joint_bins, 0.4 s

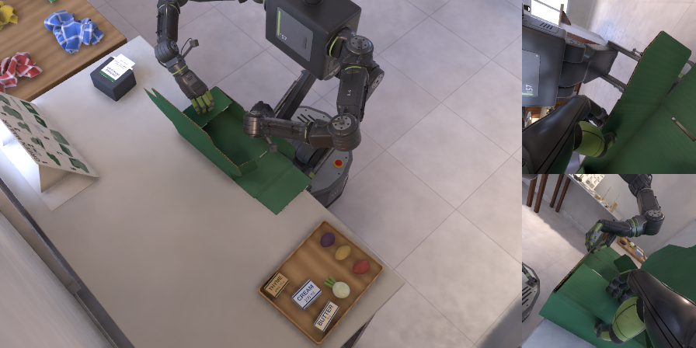R joints 72 52 -74 103 114 -60 -52, 428 -112 884, 0 18 -98, -4 98 18, 53, tips 15 13 124, 21 83 125, 5 80 123, -12 76 122, -28 77 110. L joints 94 38 -109 105 137 -70 -139, 331 64 851, 2 -50 -87, 100 0 3, 0, tips 16 -41 122, 22 -53 125, 4 -53 125, -13 -53 122, -28 -52 110. Torso joints 345. Base. Camera 1149 892 2506, -36 -35 -87, -72 70 1

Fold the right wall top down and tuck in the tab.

129 125 128 128 126 129 132 136 128 127 128 128 129 129 128 128 128 128 128 128 128 128 128 128 128 128 128 128 128 128 0 128 128 128 128 128 128 128 128 128 128 128 128 128 128 128 128 128 128 128
